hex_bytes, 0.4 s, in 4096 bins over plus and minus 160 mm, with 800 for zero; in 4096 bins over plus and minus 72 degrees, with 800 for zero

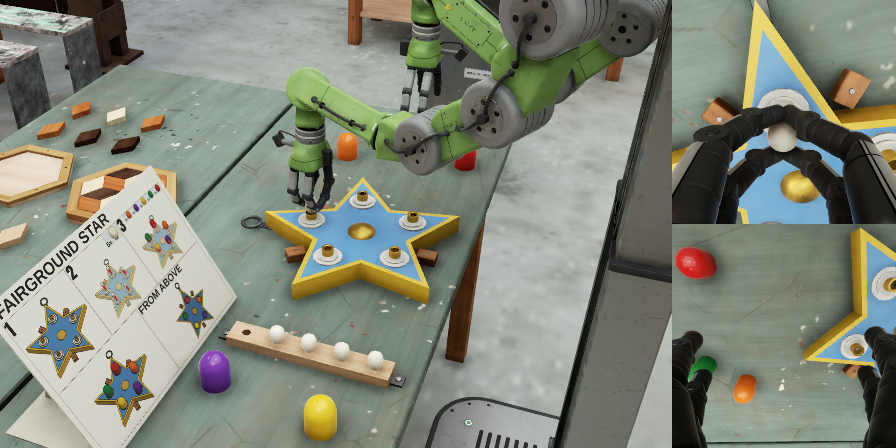R 187 713 1497, 0 100 0, -34 0 -94, 126, tips 18 -74 147, 18 74 147, -18 74 147, -18 -74 147. L -49 852 1315, 0 100 0, 57 0 82, 0, tips 19 4 145, 18 -6 146, -18 -5 146, -18 5 146. Base. Camera 941, 0 57 82, 100 0 0

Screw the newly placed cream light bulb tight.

8007FC801800800800000800800800800800800800800800800800800800806804805800C3EFFF800800800800800800800800800800800800800800800
